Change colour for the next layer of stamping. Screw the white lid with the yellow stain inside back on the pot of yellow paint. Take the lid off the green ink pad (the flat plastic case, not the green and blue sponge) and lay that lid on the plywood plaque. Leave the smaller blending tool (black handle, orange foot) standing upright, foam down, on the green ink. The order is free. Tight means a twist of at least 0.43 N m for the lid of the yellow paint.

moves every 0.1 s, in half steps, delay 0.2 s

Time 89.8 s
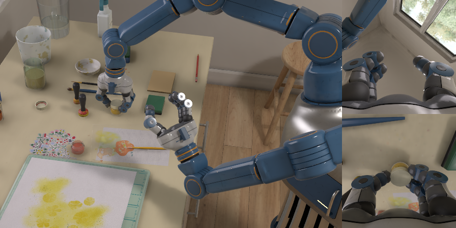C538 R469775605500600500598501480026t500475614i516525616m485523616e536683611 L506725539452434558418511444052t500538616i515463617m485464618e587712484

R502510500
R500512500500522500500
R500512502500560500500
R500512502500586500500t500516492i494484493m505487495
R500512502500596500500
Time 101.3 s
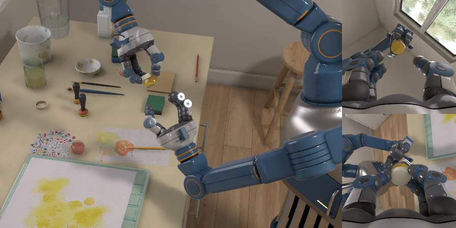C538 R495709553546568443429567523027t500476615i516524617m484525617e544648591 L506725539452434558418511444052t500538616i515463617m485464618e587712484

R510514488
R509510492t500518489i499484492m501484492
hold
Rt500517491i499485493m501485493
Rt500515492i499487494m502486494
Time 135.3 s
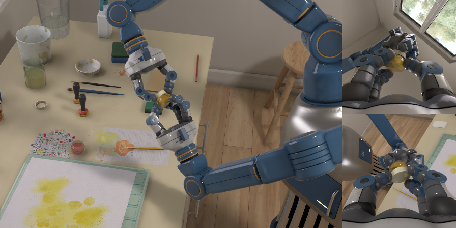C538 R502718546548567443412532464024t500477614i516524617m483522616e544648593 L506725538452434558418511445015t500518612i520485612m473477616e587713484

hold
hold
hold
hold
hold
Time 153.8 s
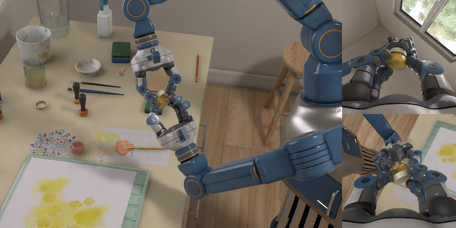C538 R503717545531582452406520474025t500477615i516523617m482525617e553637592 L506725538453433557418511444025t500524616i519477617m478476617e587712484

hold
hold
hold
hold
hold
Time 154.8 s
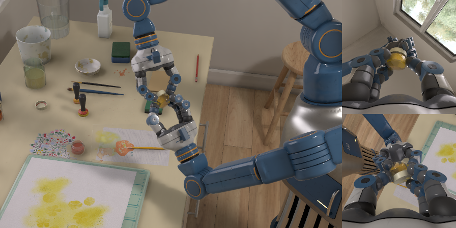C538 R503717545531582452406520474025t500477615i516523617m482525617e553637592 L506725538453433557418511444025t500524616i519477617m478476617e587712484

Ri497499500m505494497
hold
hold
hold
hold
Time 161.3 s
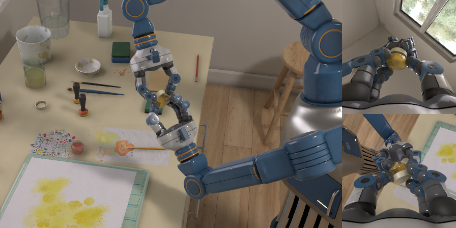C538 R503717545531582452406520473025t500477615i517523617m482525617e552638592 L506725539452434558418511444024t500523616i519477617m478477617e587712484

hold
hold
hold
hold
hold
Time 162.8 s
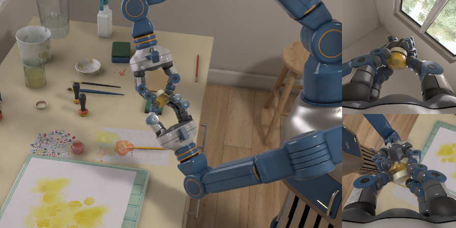C538 R503717546531582452406520473025t500476615i517523617m483525617e552638592 L506725539452434558418511444024t500523616i520477617m478477617e587712484

hold
hold
hold
hold
hold
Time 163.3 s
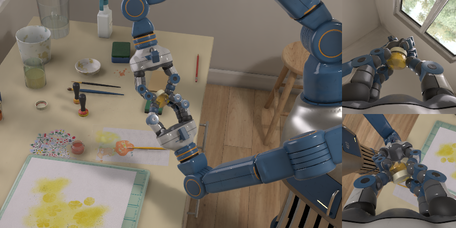C538 R503717546531582452406520473025t500476616i517523617m483525617e552638592 L506725539452434558418511444024t500523616i520477617m479477617e587712484

hold
hold
Lm505505499
hold
Rm502495498
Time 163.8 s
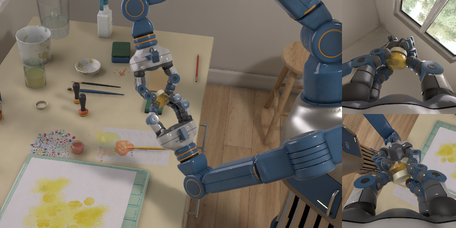C538 R503717546531582452406520473025t500476616i517523617m483525618e552638592 L506725539452434558418511444024t500523616i520477617m479477617e587712484

hold
hold
R500500500
R500500500498500498500
R500500500495500497500
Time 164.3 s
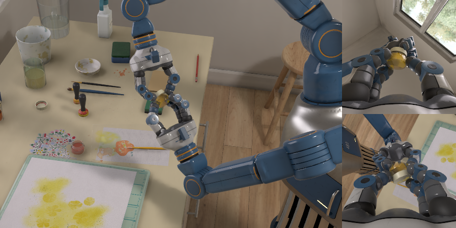C538 R503717546531582452406520473025t500476616i517523617m483525618e552638592 L506725539452434558418511444024t500523616i520477617m479477618e587713484

R500500500495500495500
R500498500495500495500 Li495503499m504505498
R500498500497498496500
R500500500498498498500
R500500500498500498500
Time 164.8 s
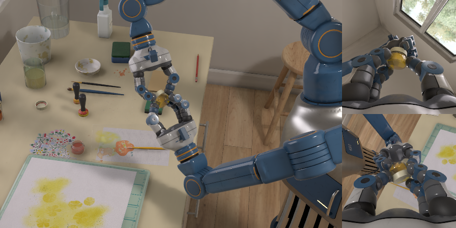C538 R502717546534579449407522472025t500476616i517523617m483525618e551640592 L506725539452434558418511444024t500523616i520477617m479477618e587712484

Lt500496498i495502499m504504498
hold
hold
hold
hold
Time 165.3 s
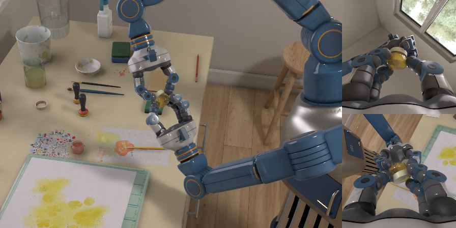C538 R502717546535578448407523471025t500476616i517523617m483524618e550640592 L506725539452434558418511444024t500523616i519477617m478477617e587712484

hold
hold
hold
hold
hold
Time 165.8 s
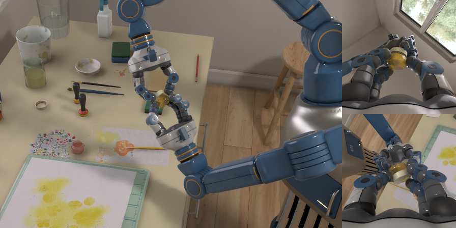C538 R502717546535578448407523471025t500476616i517523617m483524618e550640592 L506725539452434558418511444024t500523616i519477617m478477617e587712484

hold
hold
hold
hold
hold
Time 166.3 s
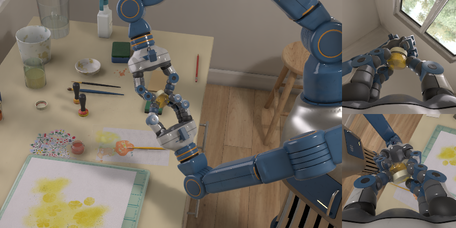C538 R502717546535578448407523471025t500476616i517523617m483524618e550640592 L506725539452434558418511444024t500523616i519477617m478477617e587712484

hold
hold
hold
hold
hold
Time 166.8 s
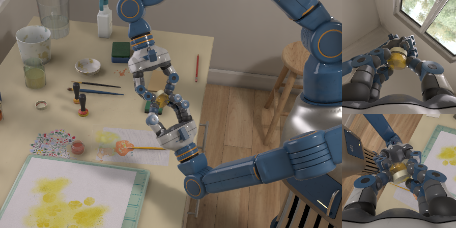C538 R502717546535578448407523471025t500476616i517523617m483524618e550640592 L506725539452434558418511444024t500523616i519477617m478477617e587712484

R502500500498500498500
hold
R500502502497498496500
R500502502497498496500
R500500500497500496500
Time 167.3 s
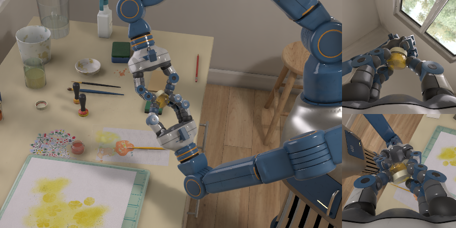C538 R502717546536577448407523471025t500476616i517523617m483524618e550641593 L506725539452434558418511444024t500523616i519477617m478477617e587712484

R500500500497500496500 Li496503499m506504499
hold
hold
hold
hold
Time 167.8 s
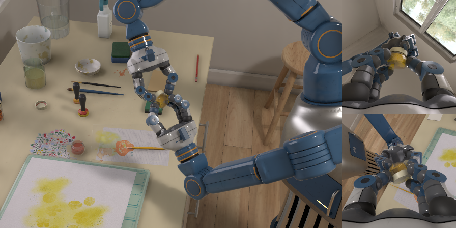C538 R502718546539575446408526469025t500476616i517523617m483524618e548642593 L506725539452434558418511444024t500523616i519477617m479477617e587712484

hold
hold
hold
hold
hold
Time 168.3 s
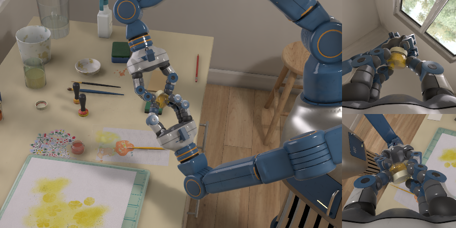C538 R502718546539575446408525469025t500476616i517523617m483524618e548642593 L506725539452434558418511444024t500523616i519477617m479477617e587713484

hold
hold
hold
hold
hold
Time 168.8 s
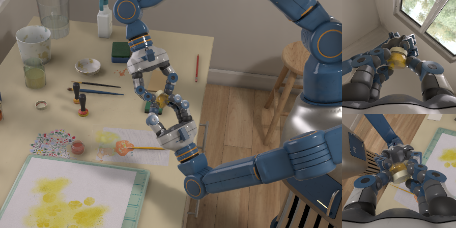C538 R502718546539575446408525469025t500476616i517523617m483524618e548642593 L506725539452434558418511444024t500523616i519477617m479477617e587713484

hold
hold
hold
hold
hold
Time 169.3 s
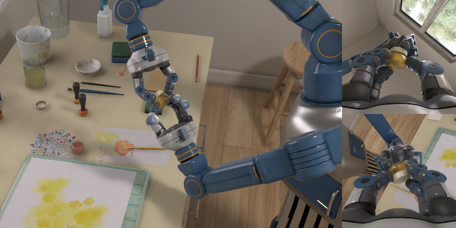C538 R502718546539575446408525469025t500476616i517523617m483524618e548642593 L506725539452434558418511444024t500523616i519477617m479477617e587713484

hold
hold
hold
hold
hold
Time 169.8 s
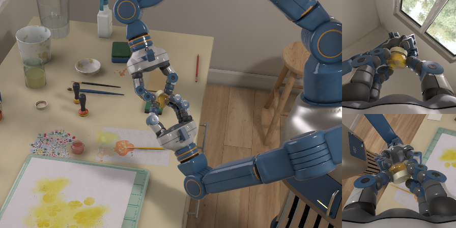C538 R502718546539575446408525469025t500476616i517523617m483524618e548642593 L506725539452434558418511444024t500523616i519477617m479477617e587713484

hold
hold
hold
hold
hold
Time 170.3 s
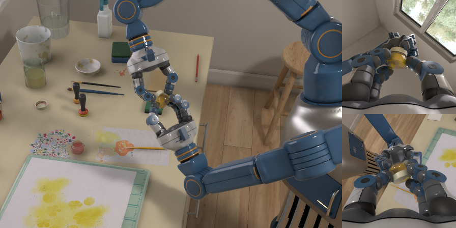C538 R502718546539575446408525469025t500476616i517523617m483524618e548642593 L506725539452434558418511444024t500523616i519477617m479477617e587713484

Lt500497499i496502500m506503500
hold
hold
Lm505502499
Lt500498499
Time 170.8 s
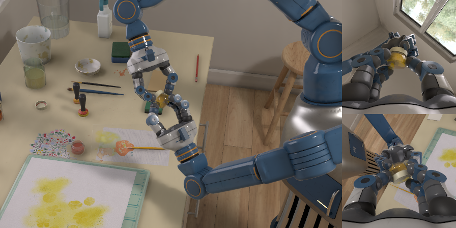C538 R502718546539575446408525469025t500476616i517523617m483524618e548642593 L506725539452434558418511444024t500523616i519477617m479477618e587713484

hold
Li496501499
Li496501500
Lm505501500
hold
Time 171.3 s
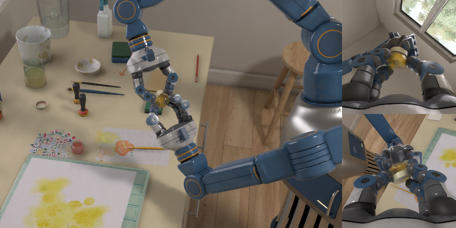C538 R502718546539575446408525469025t500476616i517523617m483524618e548643593 L506725539452434558418511444024t500524616i519477617m479477617e587713484

L500496502
hold
R502500500
Rt500503498i498499500m502494497 Lt500498500
hold
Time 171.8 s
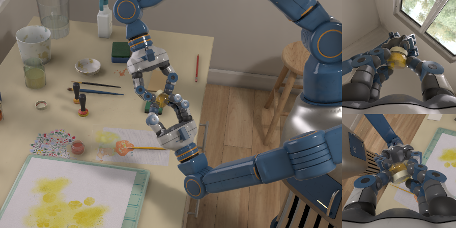C538 R502718546539575446408525469025t500476616i517523617m483524618e548642593 L506725539452434558418511444025t500524616i519477618m480477617e587712484

R502500500t500504499m502493497
hold
R502500500500500502500t500503499 L500498502502502498500
R502500500503500504500 L500498502503504495500
R504500497503502504500 L500498502503506495500
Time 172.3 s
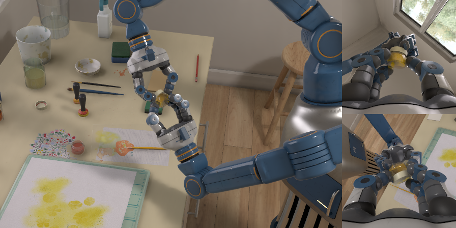C538 R502718546539575446408525469024t500477615i517523617m483524618e548642593 L506725539452434557418511444025t500524617i519476618m480477618e587712484

R504500497503502504500 L500498502503506495500
R504500497505500505500 L500498502505506495500
R504500497505500505500 L500498502505506495500
R504500497505502505500 L500498502505508493500
R504500497505502505500 L500498502505508493500
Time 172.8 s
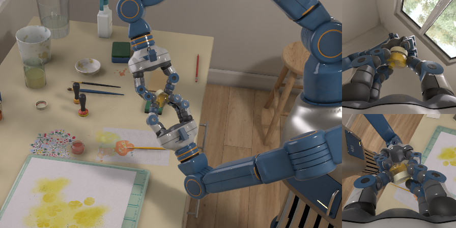C538 R502717546535578448407523471024t500477615i516523617m482524618e550640593 L506725539452434557416517449025t500524617i519477618m481477618e587712484

R504500497503500506500 L500498502505506495500
R504500497503500506500t500502500i500498500m504494497 L498498502505506495500
R502500498505502505500 L498498502503506493500
R502500498505502505500 L500498502503506493500
R504500497503500506500 L500498502505506493500
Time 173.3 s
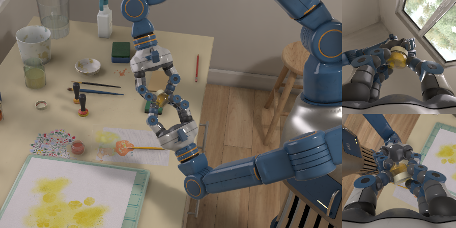C538 R503717545531581451406520473024t500478615i516524617m481524617e552638592 L506725539453433557414523455025t500524617i519477618m482477618e587713484

R504500497503500506500 L499498504505506493500
R504500497503500504500 L499498504503504495500
R504500497503500504500 L500498502502504498500
hold
Ri499497499m506494497 L499498504
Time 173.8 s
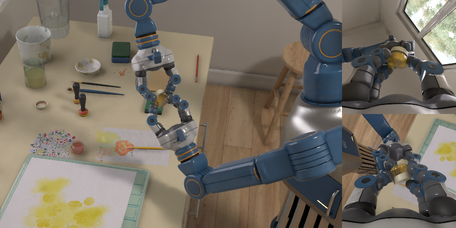C538 R503717545528584453405518474023t500478615i516524618m481525618e554636592 L506725539452433557413529461026t500525617i519477618m482477617e587713484

L499498504
hold
hold
hold
hold
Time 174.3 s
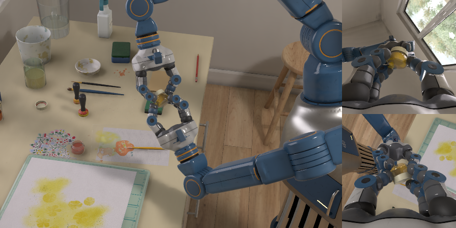C538 R503717545527585454405517475023t500479615i516524618m481525618e554636592 L506725539453433558412529462026t500525617i519477618m482477617e587713484

hold
hold
hold
hold
hold
